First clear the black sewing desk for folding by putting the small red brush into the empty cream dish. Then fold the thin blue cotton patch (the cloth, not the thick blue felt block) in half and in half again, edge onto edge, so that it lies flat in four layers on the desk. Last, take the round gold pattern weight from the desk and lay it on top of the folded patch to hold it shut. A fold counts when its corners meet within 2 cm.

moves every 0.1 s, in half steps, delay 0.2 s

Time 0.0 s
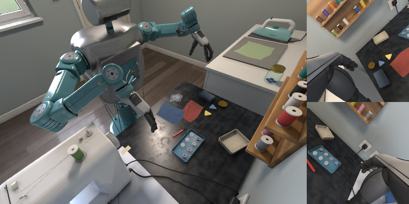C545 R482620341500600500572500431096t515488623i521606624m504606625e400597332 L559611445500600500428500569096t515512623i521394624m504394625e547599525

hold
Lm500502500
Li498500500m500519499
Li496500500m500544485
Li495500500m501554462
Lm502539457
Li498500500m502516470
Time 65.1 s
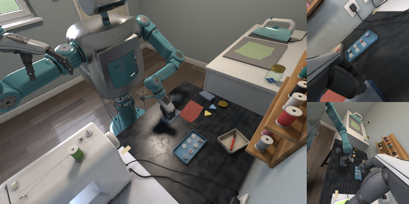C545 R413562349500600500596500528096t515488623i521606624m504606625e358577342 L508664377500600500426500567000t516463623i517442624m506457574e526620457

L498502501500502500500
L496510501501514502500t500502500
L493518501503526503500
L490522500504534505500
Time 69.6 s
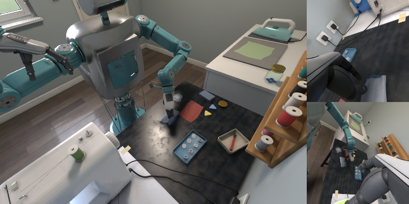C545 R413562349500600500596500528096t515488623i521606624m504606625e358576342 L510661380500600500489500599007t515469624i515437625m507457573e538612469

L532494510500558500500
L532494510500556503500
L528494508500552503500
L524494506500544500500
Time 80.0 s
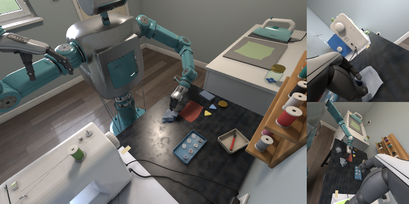C545 R413562349500600500596500528096t515488623i521606624m504606625e358577342 L517663395481594472552534578010t515471624i515436625m506457574e543614495

L511460475526500481500
L511466478521500485500
L507476484517500489500
L504484489511500491500
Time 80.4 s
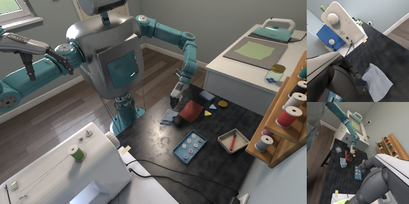C545 R413562349500600500596500528096t515488623i521606624m504606625e358576342 L520654391494599491556511582010t515471624i515436625m506457574e547604484

L502492493
L500498497
hold
hold
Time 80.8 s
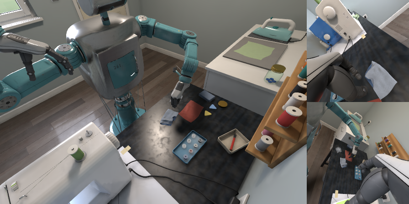C545 R413562349500600500596500528096t515488623i521606624m504606625e358577342 L521650389500600500556500583010t515471624i515436625m506457574e547600478

L490510490500494500500t500502500i500498500
L478520482500486500500
L461530472503478500500
L451538463502472499500e484514462
L447544458502468499500e477518457
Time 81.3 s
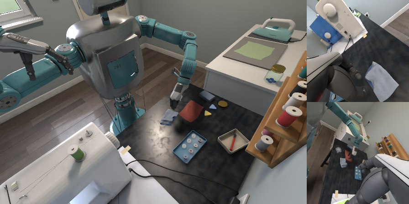C545 R413562349500600500596500528096t515488623i521606624m504606625e358577342 L519652387500600500552500586012t515472624i515434625m506457574e546601477

L448546460500468500500e471526456
L460548471500476500500
L478546482500486500500
L491540492
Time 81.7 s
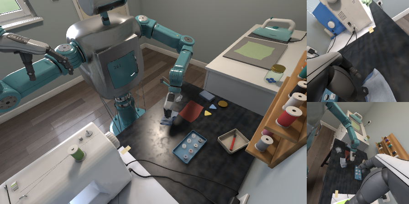C545 R413562349500600500596500528096t515488623i521606624m504606625e358576342 L508661379500600502532498595013t515473624i515434625m506457574e541605468

L496532498
L500526500
L501520502
L501512502
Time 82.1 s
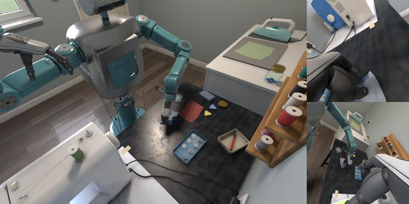C545 R413562349500600500596500528096t515488623i521606624m504606625e358576342 L505670376500600502526498597013t515473624i515434625m506457574e538610465

hold
L501506502502500499500
Li499498500
Li499498501
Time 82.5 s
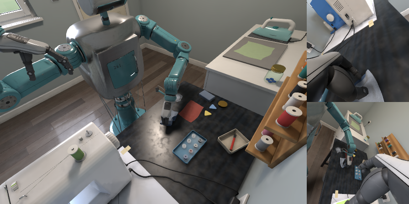C545 R413562349500600500596500528096t515488623i521606624m504606625e358576342 L505672376500600502526499597012t515473624i515434625m506457574e537611465

L501506502504500499500
hold
L501508502504500499500i499497500
hold
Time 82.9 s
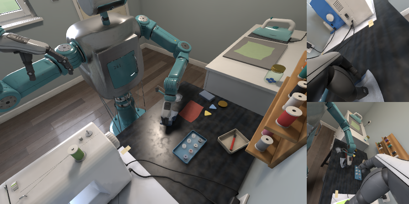C545 R413562349500600500596500528096t515488623i521606624m504606625e358576342 L505672376500600502526498597012t515473624i515435625m506457574e537611465

Li499496501
Li500496501
Lt500498500i500499501
Lt500495500i500503500
Li500504500
Lt500496500i500504500
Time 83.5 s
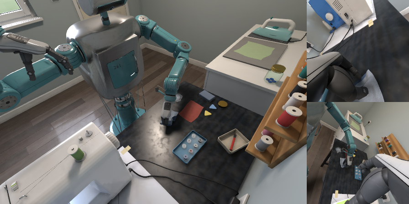C545 R413562349500600500596500528096t515488623i521606624m504606625e358576342 L505672376501600503526497596012t515473624i515435625m506457574e537610464

Lt500496500i500505500
Lt500496500i501505500
Lt500497499i501505499
Lt500493498i501509497m500500497
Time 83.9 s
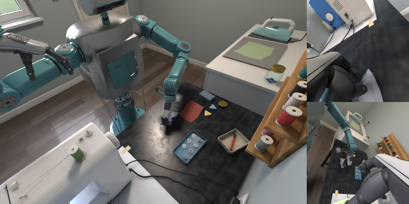C545 R413562349500600500596500528096t515488623i521606624m504606625e358576342 L505671376501600503526497597005t515467624i515437626m506457574e537610464

Lt501492498i502511497
Li501508498m500500497
Lm500500497
Lt500496499i500504499m500500497
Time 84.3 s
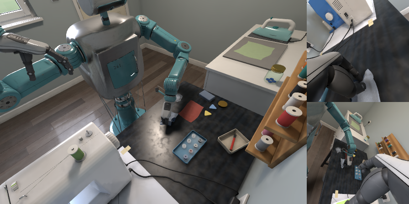C545 R413562349500600500596500528096t515488623i521606624m504606625e358577342 L505672376501600503526497597000t515461623i516445624m506457572e537611464

Li501504499m500500497
Lm500500497
Lt501495499i501505499m500500497
Lm500500497
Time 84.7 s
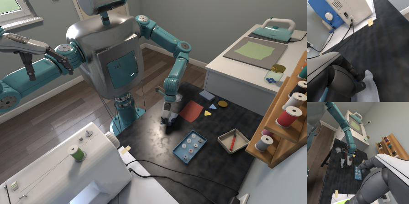C545 R413562349500600500596500528096t515488623i521606624m504606625e358576342 L505672376501600503526496597000t515460623i516446624m506457568e537611464

Lm500500497
Lt501494498i501506498m500499498
Lm500499498
Lm500499499
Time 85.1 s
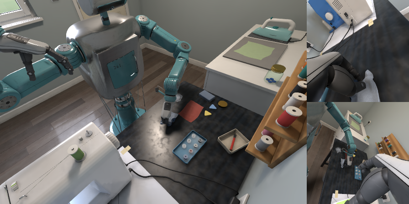C545 R413562349500600500596500528096t515488623i521606624m504606625e358576342 L505672376501600503526496597000t516460624i517446625m506456565e537610464

L500504503
L502496506494504502500t500493498
L505484509485506507500
L507474512479510512500
L508472516476514515500
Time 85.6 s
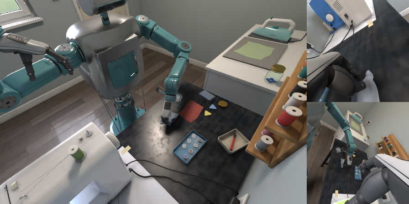C545 R413562349500600500596500528096t515488623i521606624m504606625e358577342 L505672377500600502527498596000t516460624i517446625m506455563e538611465

L512476521473516515500
L516480526473516515500i501507498
L515484524476514512500
L513488518481512508500
